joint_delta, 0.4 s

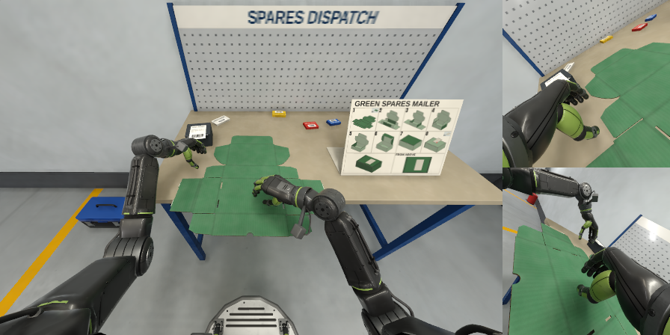R joints 9 17 -18 123 48 -63 -23, 434 -34 54, 31 38 -87, 51 71 49, 25, tips 15 27 124, 21 67 126, 4 67 125, -12 67 122, -27 70 109. L joints 37 15 0 85 37 -75 -6, 625 215 61, 14 -30 -94, -95 21 -21, 62, tips 15 -8 124, 21 -85 125, 4 -85 125, -13 -86 122, -28 -88 109. Torso joints 440. Base. Head 0 45. Camera 104 0 532, 70 0 -71, 0 -100 0

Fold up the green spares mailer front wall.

R471493446489577537413501t500500500i500500499m500500500r500500500l500500500 L549478532423485457615499t500500500i500500500m500500500r500500500l500500500 B500500500 E500500
